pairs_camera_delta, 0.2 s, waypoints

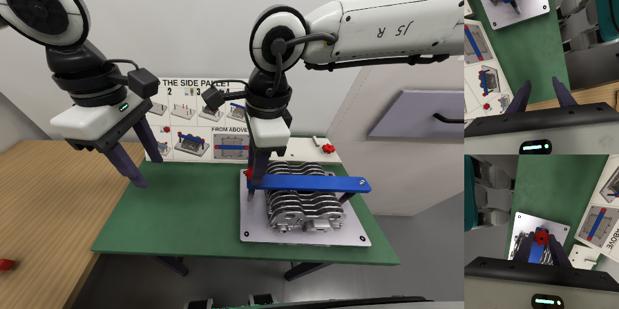R 54 42 372, 0 70 72, -8 -71 70, 40. L -183 33 340, 0 69 72, -16 71 -69, 57. Base. Head -4 46. Camera 460, 0 -70 -72

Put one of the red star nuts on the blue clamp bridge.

R: position x=+0 y=+1 z=+1 rotation rx=+0.1 ry=+0.0 rz=-0.1 grip=+10 | L: position x=+0 y=+0 z=+0 | base forward=+0 left=+0 turn_left=+0.0
